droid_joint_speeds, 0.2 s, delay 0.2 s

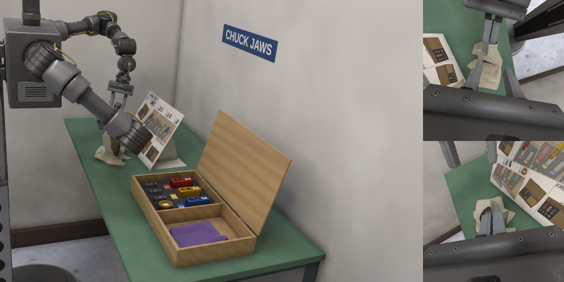R joints 52 27 -101 120 4 -38 -125, 400 74 185, 36 81 -45, 91 -41 0, 2. L joints 101 26 -110 116 -59 17 -116, 410 117 263, -24 -23 -94, -88 46 12, 40. Torso joints 922. Base. Camera -77 -1770 880, 44 83 -35, 90 -43 12

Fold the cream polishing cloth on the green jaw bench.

[0.02, 0.05, 0.01, 0.06, -0.02, -0.01, 0.02, 1.00, 0.08, 0.10, 0.02, 0.06, -0.04, 0.07, -0.02, 0.63, 0.000, 0.000, 0.000, 0.00]
